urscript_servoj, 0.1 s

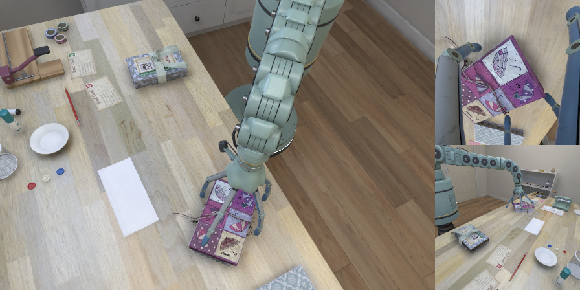R joints -2 32 1 -1 1 26 -91, 743 8 791, 20 1 -98, -1 100 1, 169, tips 0 -91 191, 138 -45 165, 53 73 191, -53 73 191, -136 -44 168. Torso joints 125. Camera 1029 -13 1574, -50 -9 -86, -32 95 8
servoj([-0.0271, 0.5547, 0.0145, -0.0209, 0.0159, 0.4548, -1.5829])
rq_move(19)
set_thumb([0.000, -0.091, 0.191])
set_index([0.138, -0.045, 0.165])
set_middle([0.053, 0.073, 0.191])
set_ring([-0.053, 0.073, 0.191])
set_little([-0.136, -0.044, 0.168])
set_torso([0.125])

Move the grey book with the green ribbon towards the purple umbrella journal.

servoj([-0.0329, 0.5153, 0.0211, 0.0191, 0.0068, 0.4408, -1.5553])
set_middle([0.053, 0.073, 0.192])
set_little([-0.139, -0.045, 0.164])
